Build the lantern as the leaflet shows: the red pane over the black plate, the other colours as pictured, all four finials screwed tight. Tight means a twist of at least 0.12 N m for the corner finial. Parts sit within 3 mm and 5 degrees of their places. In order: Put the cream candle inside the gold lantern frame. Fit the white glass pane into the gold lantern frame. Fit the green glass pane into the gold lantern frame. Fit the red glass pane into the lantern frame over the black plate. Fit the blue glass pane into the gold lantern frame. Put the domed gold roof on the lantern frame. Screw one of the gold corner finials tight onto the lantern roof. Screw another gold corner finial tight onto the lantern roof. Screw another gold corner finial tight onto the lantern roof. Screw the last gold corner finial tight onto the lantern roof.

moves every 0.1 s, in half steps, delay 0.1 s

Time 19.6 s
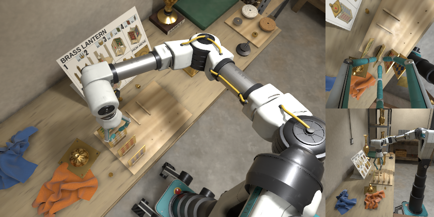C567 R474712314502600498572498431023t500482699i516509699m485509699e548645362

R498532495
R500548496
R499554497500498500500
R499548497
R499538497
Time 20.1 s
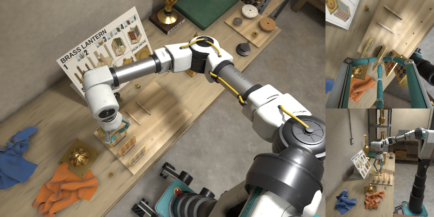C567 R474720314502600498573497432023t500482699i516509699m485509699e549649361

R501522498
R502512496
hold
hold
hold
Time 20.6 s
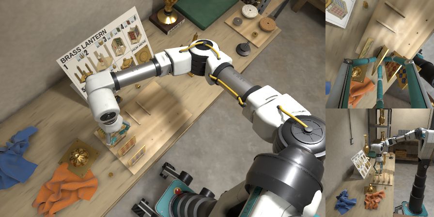C567 R474724314502600498573497432023t500482699i516509699m485509699e549650361

Rt500504500i496498500m503498500
hold
Rt500504500i496498500m503498500
Rt500504500i496498500m503498500
Rt500504500i496498500m503498500
Rt500504500i496498500m503498500
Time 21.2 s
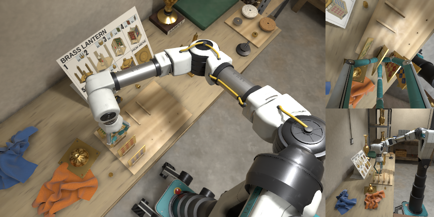C567 R474724314502600498573497432010t500489699i510506699m490506699e549650361

Rt500504500i496497500m503498500
Rt500505500i496497500m503498500
Rt500499500i496497500m499500500
Ri495496499m499500500
Rt500510496i489492495m511493496
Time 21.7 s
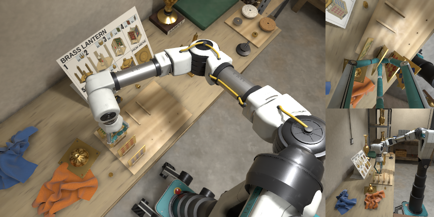C567 R474724314502600498573497432006t500489700i505504700m491505699e549650361

Rt500521492i479487489m522487490
Rt500527489i472483483m529483484
hold
R499494497i473482483
R499474497
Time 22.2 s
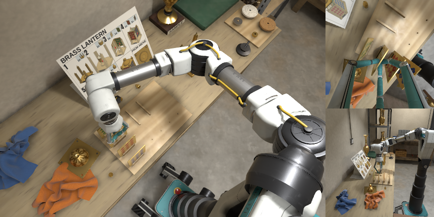C567 R474724314502600498573497432000t500493699i502504699m495504698e549650361

R502450501
R513426513500498500500i473482484
R531418533500494500500
R550420561500484500500
R568432583500472500500
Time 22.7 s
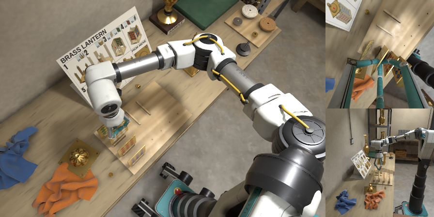C567 R478711319501600498575498434000t500493699i502504699m495504698e553644365

R579444597503462499500
R584450602503456499500
R586454602503452499500
R586456602500450500500
R586458605500450500500
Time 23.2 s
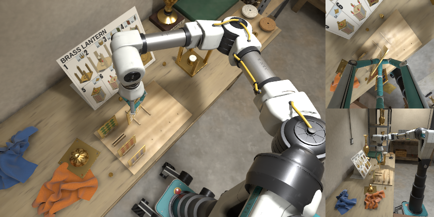C567 R495701341501600500592499461000t500493699i502504699m495504698e576635375

R586460605500450500500
R586460605500448500500
R586462605501446498500
R586462605503446499500
R586464605503446499500
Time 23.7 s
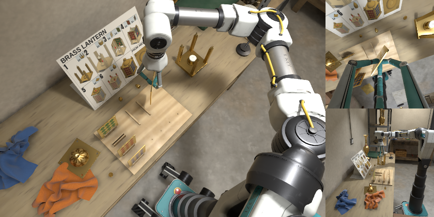C567 R513693364501600500600499498000t500493699i502504699m495504698e600628377

R586466605500448500500
R588468606500448500500
R588468606500448500500
R588468606502448501500
R588470606502448501500
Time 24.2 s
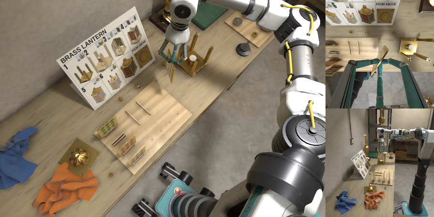C567 R532687388500600500593500536000t500493699i502504699m495504698e619622374

R587472608502450501500
R587474608500452500500
R585480604500456500500
R574490590500462500500
R559502569503470499500
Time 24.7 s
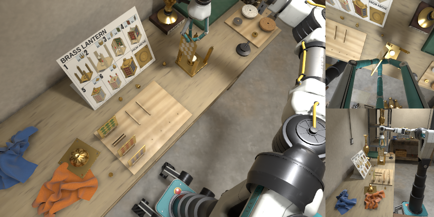C567 R550683411499600500576501565000t500493699i502504699m495504698e629619370

R537510543503482499500
R518514518
R504512502
R499508497
hold
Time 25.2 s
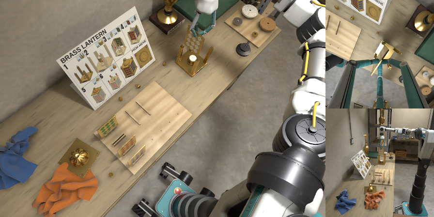C567 R554686417500600501571500571000t500493699i502504699m495504698e631619370

R500498496
hold
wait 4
R502496496499498502500
R503496495498494504500
R504500496497492505500
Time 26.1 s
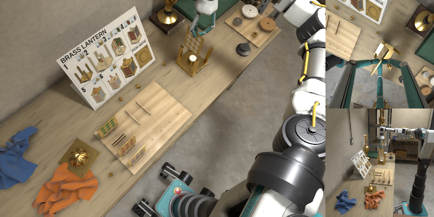C567 R554686416500600500571500571000t500493699i502504699m495504698e631619370

R503504495
R502508496
R500510496
R500510496
R500512496
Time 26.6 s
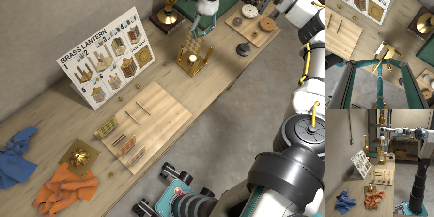C567 R555688416497600499568502573000t500493699i502504699m495504698e632619369

R502510496
R501510498
R499510497
R500510496
R500510496
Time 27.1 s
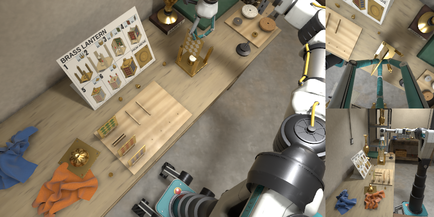C567 R555691416497600499568502573000t500493699i502504699m495504698e632620369

R500508496
R500506496
R500504496
R500502496
hold
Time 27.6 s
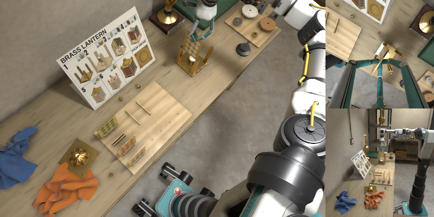C567 R555693416497600499568502573000t500493699i502504699m495504698e632620369

hold
hold
R501520498
R501546498
R501578498e494506504
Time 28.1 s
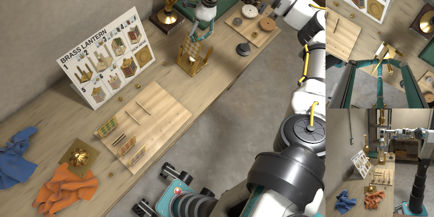C567 R555697416498600499568502573000t500493699i502504699m495504698e632621369

R499594497502498501500e492512503
R499602497
R500600496
R502580496
R499558497
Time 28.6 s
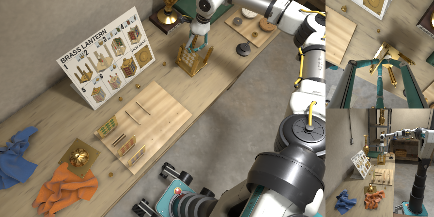C567 R555718416497600499568502574000t500493699i502504699m495504698e630624370

R499530497
hold
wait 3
Rt500512495i486491493m514491494
Rt500499500i500500501m500500501
Ri501500500m499500500
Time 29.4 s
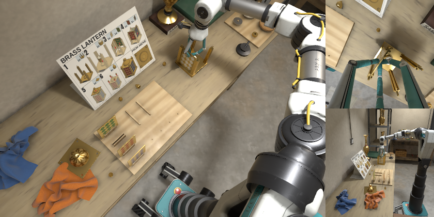C567 R555722416497600500568502574000t500492699i502504699m494504698e629625370

Rt500499500i501501500m499501500
Rt500499500i501501499m499501499
Rt500498499i502501499m499501499
R502498496t500492500i511505500m493504500
Ri511504500m493503501
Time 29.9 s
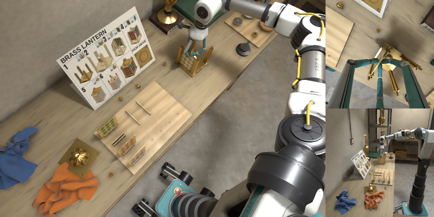C567 R554722416497600500568502574011t500487699i508507699m490507698e629625370

hold
Ri503500500
R500484496m499501500
R500462496
R495436491500504500500
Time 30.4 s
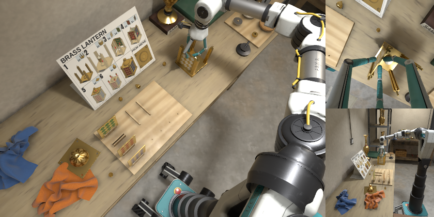C567 R554720416497600500568502574023t500482699i516509699m485509699e630625370

R486418482500508500500
R464420460500518500500
R437438433501528498500
R415460411501538498500
R404474401499544497500
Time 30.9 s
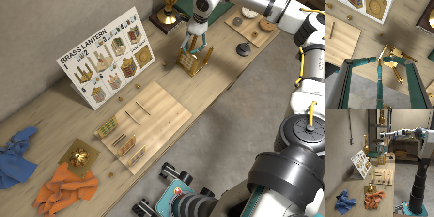C567 R546707407497600501578502563023t500482699i516509699m485509699e628623370

R401482398499548497500
R399486397498548499500
R400490395500550500500e423516520
R402490396500552500500
R402492396501554498500
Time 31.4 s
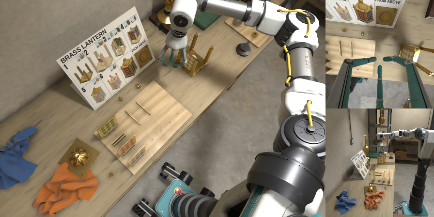C567 R525704386499600501595501532023t500482699i516509699m485509699e614627375

R401494398501554498500
R399496397498554499500
R399496397498554499500
R401498398500554500500
R402500396500552500500e387518493
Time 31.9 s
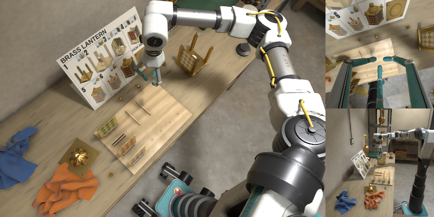C567 R503704365500600501600500493023t500482699i516509699m485509699e591632376

R402500396500552500500
R401502398498552499500
R401502398498552499500
R401504398500550500500
R402508396500548500500
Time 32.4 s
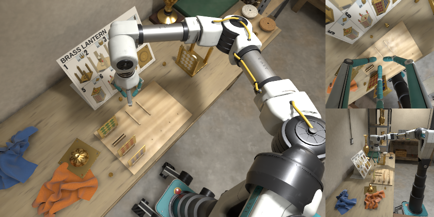C567 R482705343501600500590499456023t500482699i516509699m485509699e565636372

R404510397500546500500
R412516407500540500500
R426524423499534502500
R451526447499524502500
R475526470
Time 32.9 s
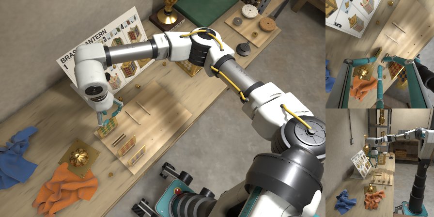C567 R465709325502600499574498433023t500482699i516509699m485509699e545641362

R491518487
R500512496
R501506498
hold
hold
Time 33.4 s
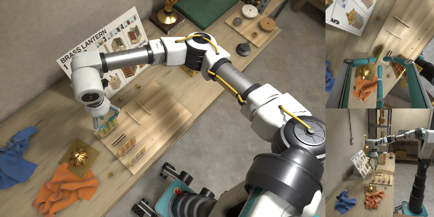C567 R463712324501600499573498431023t500482699i516509699m485509699e544642361

hold
R497514496
R495530497499500497500
R495546497497498496500
R496550498
R499546497
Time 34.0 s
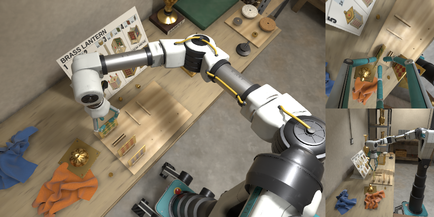C567 R463717324503600498573496432023t500482699i516509699m485509699e543645359

R499538497500500500500
R499522497
hold
R502502496
hold
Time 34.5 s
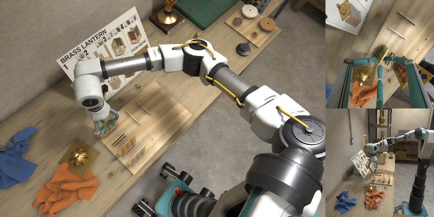C567 R463724324503600497573496432023t500482699i516509699m485509699e543647358

Rt500504500i497498500m504497500
hold
Rt500504500i496498500
Rt500504500i497498500m504498500
Rt500504500i497498500m504498500
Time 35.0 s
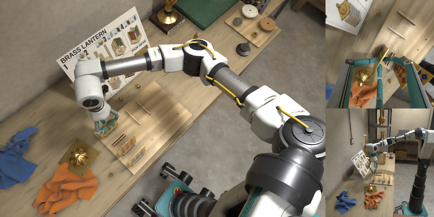C567 R463724324503600497573496432014t500486699i512507699m489507699e543648359

Rt500504500i497498500m504498500
Rt500504500i497498500m504497500
Rt500501500i496498500m504497500
Rt500499500i496498500m499500500
Ri496497500
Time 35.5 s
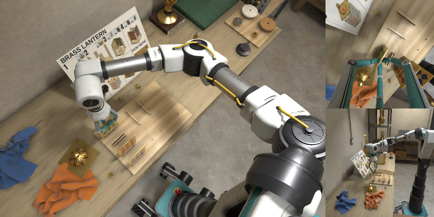C567 R463724324503600497573496432005t500490700i508505699m494504700e543648359

Ri496497500
Rt500502499i499499499m501499499
Rt500511496i489493494m513492494
Rt500519492i479487488m524486489
R499494497t500525489i472483484m529483484
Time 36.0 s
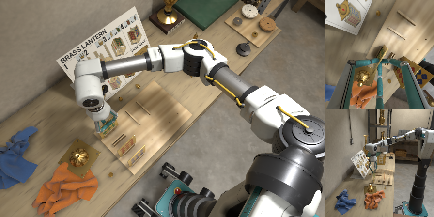C567 R463724324503600497573496432000t500491699i504503698m495503698e543648359

R499474497t500523490
R503450499
R515426514
R532416534
R555420561
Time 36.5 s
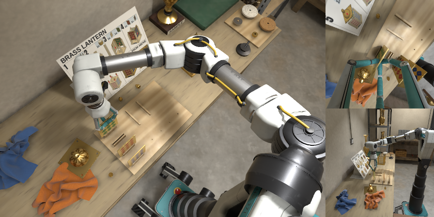C567 R464714327503600498573496432000t500492698i503503698m496503698e545643361

R574432581
R585442595500502500500
R589448600
R590452602
R590454602
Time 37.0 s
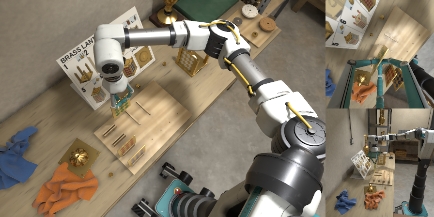C567 R481702346502600497573497431000t500492698i503503698m496503698e565636372

R590456602502500501500
R590458602
R590460602
R590462602503502499500
R590464602
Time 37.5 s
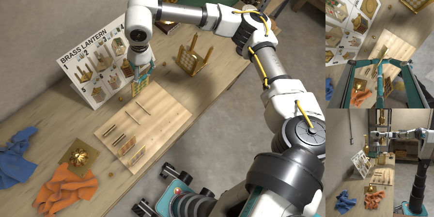C567 R500694369501600498572498431000t500492698i503503698m496503698e588630377

R590464602
R592464603
R592466603502502501500
R592466603
R592468603
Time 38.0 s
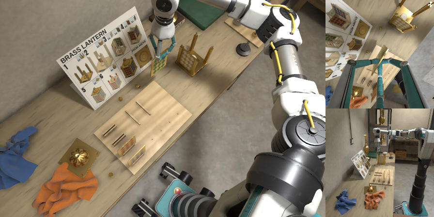C567 R520687392501600499572499430000t500492698i503503698m496503698e606625376

R592470603
R592472603
R591472605502502501500
R593474606
R593480606
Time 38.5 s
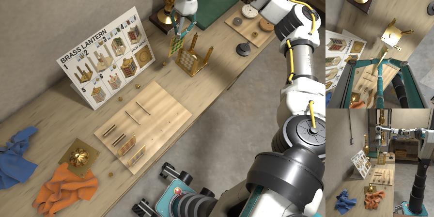C567 R539682415500600499571499429000t500492698i503503698m496503698e617622374

R591488601504500500500
R577502587
R561516566
R537522538
R517520515e503498499
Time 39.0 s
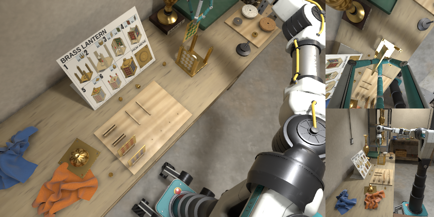C567 R554684433500600500571500429000t500492698i503503698m496503698e621621373

R504512502
R500506496
hold
hold
hold
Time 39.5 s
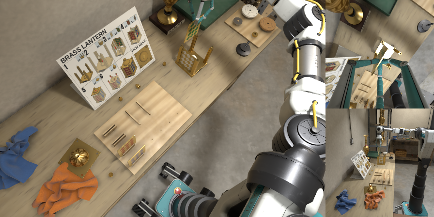C567 R555686434500600501571500429000t500492698i503503698m496503698e622620373

hold
hold
hold
R500496496499500502500
R500494496
R500494496
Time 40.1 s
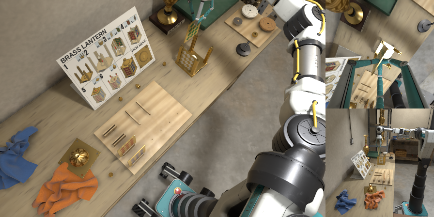C567 R555686433500600500571500429000t500492698i503503698m496503698e622620373

hold
hold
hold
R496498496501500498500
R494500495502500496500
R494504495
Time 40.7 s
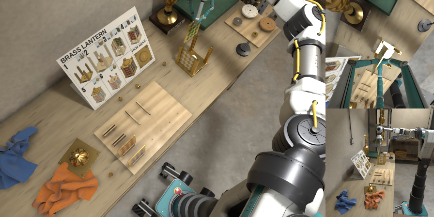C567 R554686433500600500571500429000t500492698i503503698m496503698e621620373

R498506495
R500510496
R502510496
R500510496
R500510496
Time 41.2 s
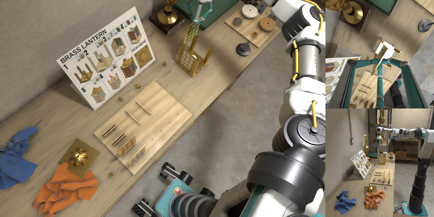C567 R554689433501600501571500429000t500492698i503503698m496503698e621621373

R500510496
R502510496
R502510496
R502508496
R500508496
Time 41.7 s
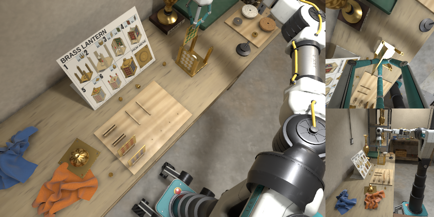C567 R554692433501600501571500429000t500492698i503503698m496503698e621622373

R499506497
R499506497
hold
R500500496
hold
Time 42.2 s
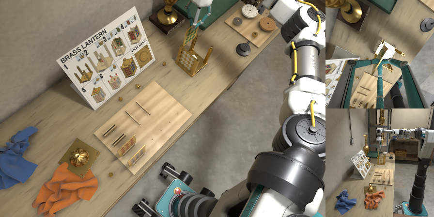C567 R554694433501600501571500429000t500492698i503503698m496503698e621622373

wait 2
R502520496
R502548496
R502580496
R501596498
R502604496
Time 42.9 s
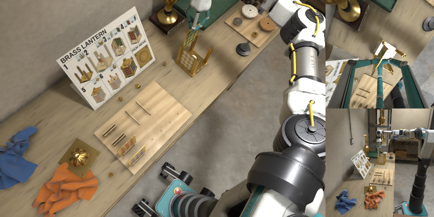C567 R554703433501600501571499429000t500492698i503503698m496503698e620625373

R502600496
R500580496
R502556496
R502530496
hold
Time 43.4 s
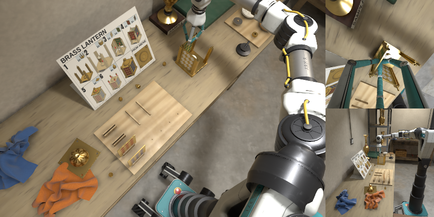C567 R554721433501600500571499429000t500492698i503503698m496503698e618630373

R500500496
hold
hold
Rt500511496i486491494m514491494
Rt500499500i500500501m500500501
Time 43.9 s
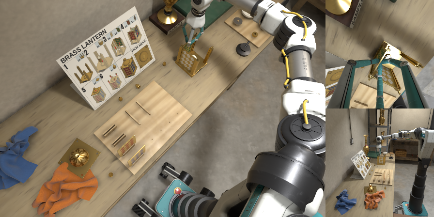C567 R554722433501600501571500429000t500492698i504503698m496503698e618631373

Ri501500500m499500500
Rt500499499i501500499m499500499
Rt500499500i501501499m499501499
Rt500498500i502501500m498501500
Rt500492501i509505501m493504501
Rm492504501
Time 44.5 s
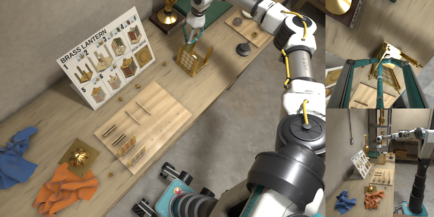C567 R554722433501600501571500429011t500486699i509506699m491506699e618630373

Rt500496501
Ri503500500m497501500
R499484497
R499462497
R495436488
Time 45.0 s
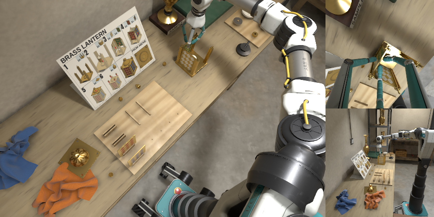C567 R554720433501600501571500429023t500482700i516509699m485509699e619630373

R488416474
R474420445500498500500
R457438412
R442462387
R435476374
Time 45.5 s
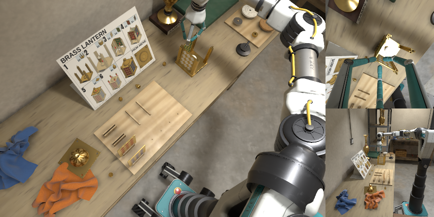C567 R548707421501600501571500430023t500482700i516509699m485509699e623626372

R433482369
R431486368e484502505
R431488368e477506506
R433490369e469504509
R433492369e464512509
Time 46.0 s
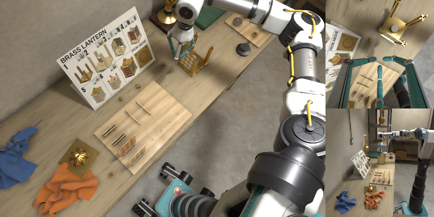C567 R533704394501600501571500430023t500482700i516509699m485509699e619626373

R433496369497500501500
R431496368
R433496369
R431496368498498499500
R433498369
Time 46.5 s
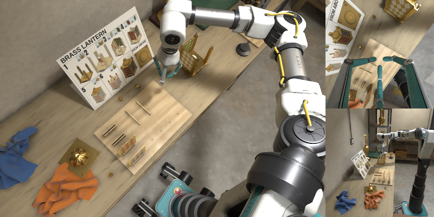C567 R519704367501600500571500430023t500482700i516509699m485509699e606631376

R433500369498498499500
R433500369e404524500
R433500369e400524495
R431502368e394524490
R433504369
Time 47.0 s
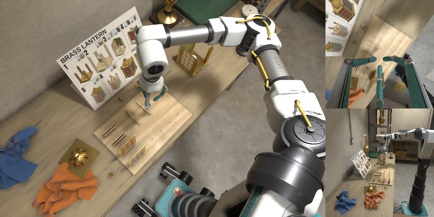C567 R505704339501600500572499431023t500482700i516509699m485509699e584637375

R430506370
R433508369
R433512369
R439516380497500501500
R449522399
